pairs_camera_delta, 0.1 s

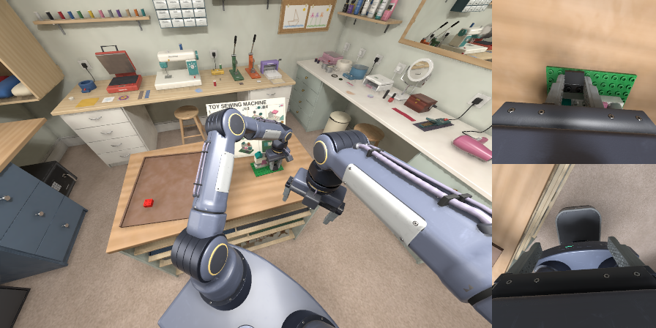R 168 123 462, 0 66 75, 82 43 -38, 110. L 153 13 869, 0 66 75, -95 24 -21, 30. Base. Camera 691, 0 -66 -75

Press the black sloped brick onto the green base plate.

R: position x=+0 y=+0 z=+0 rotation rx=-0.1 ry=+0.0 rz=+0.0 | L: position x=+1 y=+0 z=+2 rotation rx=-0.1 ry=+1.0 rz=+1.2 grip=-30 | base forward=+0 left=+0 turn_left=+0.0
